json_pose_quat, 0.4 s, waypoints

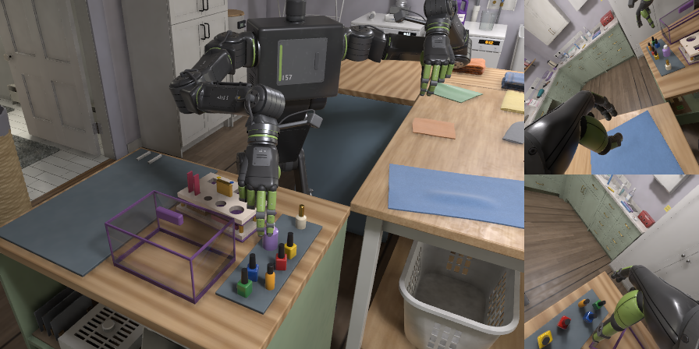R 685 -276 198, 0 0 -100, 94 -34 0, 96, tips 15 -12 123, 23 106 124, 6 106 125, -10 40 66, -21 39 59. L 400 250 324, 1 0 -100, -91 42 -1, 32, tips 15 -23 124, 24 -70 125, 7 -70 125, -10 -41 66, -21 -39 60. Base. Camera 1366 -479 698, -83 23 -50, 26 96 1
{"right": {"position": [0.685, -0.276, 0.198], "rotation": [0.001, -0.818, -0.575, -0.002], "gripper": 0.096, "thumb": [0.015, -0.012, 0.123], "index": [0.023, 0.106, 0.124], "middle": [0.006, 0.106, 0.125], "ring": [-0.010, 0.040, 0.066], "little": [-0.021, 0.039, 0.059]}, "left": {"position": [0.400, 0.250, 0.324], "rotation": [0.002, -0.537, 0.843, -0.003], "gripper": 0.032, "thumb": [0.015, -0.023, 0.124], "index": [0.024, -0.070, 0.125], "middle": [0.007, -0.070, 0.125], "ring": [-0.010, -0.041, 0.066], "little": [-0.021, -0.039, 0.060]}, "base": [0.000, 0.000, 0.000]}

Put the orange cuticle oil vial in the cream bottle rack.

{"right": {"position": [0.687, -0.276, 0.189], "rotation": [0.002, -0.818, -0.575, -0.002], "gripper": 0.093, "thumb": [0.015, -0.007, 0.124], "index": [0.023, 0.100, 0.125], "middle": [0.006, 0.101, 0.125]}}
